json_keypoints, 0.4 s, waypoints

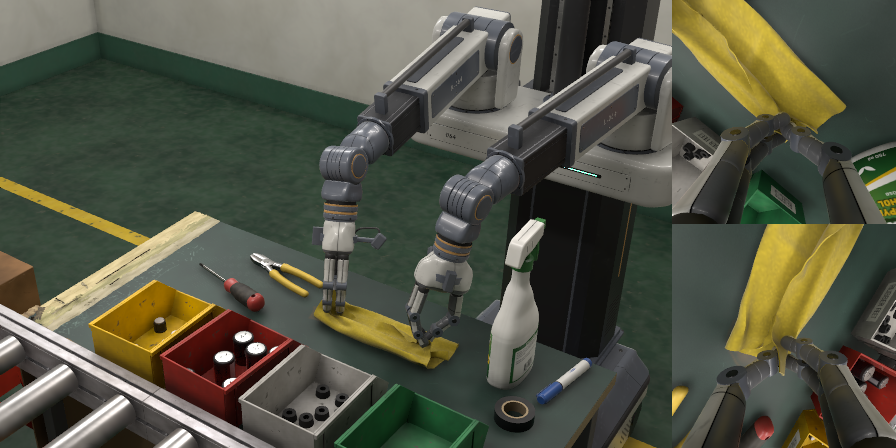R 644 -115 41, 39 18 -90, 76 50 42, 0, tips 0 -5 146, 12 4 148, -12 4 147. L 639 69 48, 27 -10 -96, -62 74 -25, 0, tips 0 5 146, 12 -1 146, -12 -4 148. Camera 1744 676 990, -70 -50 -50, -58 82 0
{"right": {"points": [597.8, -136.5, 149.5, 636.6, -119.7, 36.7, 651.7, -109.7, 45.2], "thumb": [0.0, -5.2, 146.5], "index": [11.5, 4.3, 148.4], "middle": [-11.5, 4.4, 147.0]}, "left": {"points": [606.6, 80.9, 163.0, 632.4, 76.8, 45.4, 644.8, 61.9, 50.4], "thumb": [0.0, 4.7, 145.8], "index": [11.5, -1.4, 146.4], "middle": [-11.5, -3.5, 148.0]}}

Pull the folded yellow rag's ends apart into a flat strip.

{"right": {"points": [550.1, -133.6, 124.6, 616.0, -118.5, 25.1, 629.5, -110.1, 37.2], "thumb": [0.0, 6.6, 140.9], "index": [11.5, -6.8, 143.5], "middle": [-11.5, -2.4, 144.2]}, "left": {"points": [565.3, 80.8, 143.9, 611.2, 77.4, 32.7, 620.0, 60.5, 38.6], "thumb": [0.0, -5.8, 140.6], "index": [11.5, 4.9, 143.6], "middle": [-11.5, 6.9, 143.1]}}
